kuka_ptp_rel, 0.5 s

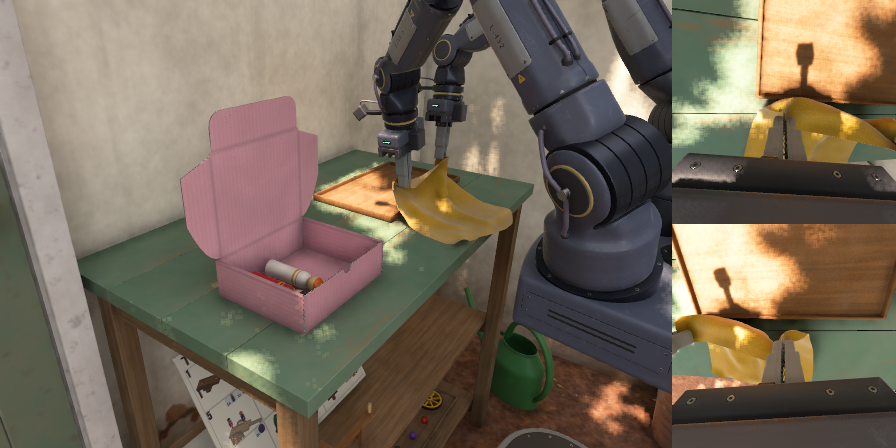R joints -35 47 -35 87 17 60 -13, 503 -91 111, -8 16 -98, 19 -97 -17, 2. L joints -18 40 -4 96 -9 47 32, 477 67 90, -2 -18 -98, 19 -97 17, 2. Torso joints 530. Base. Camera -128 836 427, 66 -63 -41, -69 -73 0

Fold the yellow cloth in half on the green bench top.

R: PTP_REL {A1 0.73, A2 1.56, A3 0.39, A4 -4.51, A5 0.03, A6 2.81, A7 0.90}
R: GRIP(0.0)
L: PTP_REL {A1 -0.47, A2 -0.11, A3 0.03, A4 0.11, A5 0.02, A6 0.07, A7 0.48}
L: GRIP(0.0)
